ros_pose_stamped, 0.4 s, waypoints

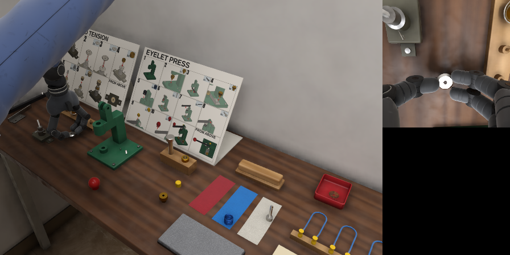R 603 215 20, 3 0 -100, 100 -3 3, 16, tips 0 -22 158, 15 17 160, -15 17 160. Base. Camera 103 -750 763, 63 51 -58, 63 -78 0
pose: {position: {x: 0.6032, y: 0.2149, z: 0.0200}, orientation: {x: 0.719, y: 0.695, z: 0.011, w: 0.013}}
gripper: {position: 0.0160}
thumb: {thumb_x: 0.0000, thumb_y: -0.0219, thumb_z: 0.1584}
index: {index_x: 0.0152, index_y: 0.0167, index_z: 0.1602}
middle: {middle_x: -0.0152, middle_y: 0.0166, middle_z: 0.1602}
base: {forward: 0.0000, left: 0.0000, turn_left: 0.000}

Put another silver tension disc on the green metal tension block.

pose: {position: {x: 0.5811, y: 0.2439, z: 0.0878}, orientation: {x: 0.707, y: 0.707, z: 0.013, w: 0.006}}
gripper: {position: 0.0012}
thumb: {thumb_x: 0.0000, thumb_y: -0.0187, thumb_z: 0.1568}
index: {index_x: 0.0152, index_y: 0.0142, index_z: 0.1586}
middle: {middle_x: -0.0152, middle_y: 0.0141, middle_z: 0.1586}
base: {forward: 0.0000, left: 0.0001, turn_left: 0.000}
